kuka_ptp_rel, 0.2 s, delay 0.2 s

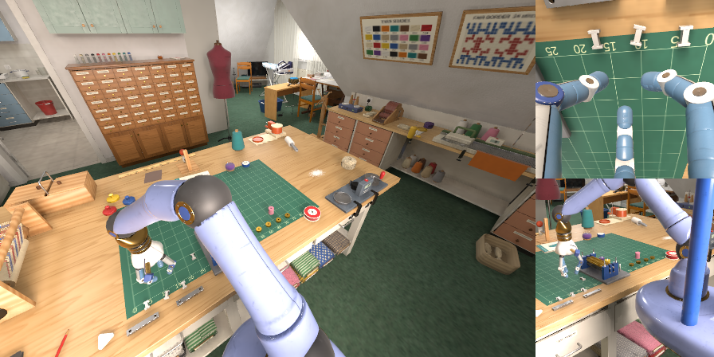R joints -13 40 23 90 -21 57 -14, 505 233 94, -1 -6 -100, 52 85 -6, 38, tips 0 -27 147, 23 14 146, -24 14 147. Torso joints 590. Camera 14 106 749, 68 -42 -60, -52 -85 0

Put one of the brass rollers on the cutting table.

PTP_REL {A1 -1.73, A2 1.31, A3 -1.29, A4 -2.80, A5 -3.91, A6 5.02, A7 -3.75}
GRIP(38.6)
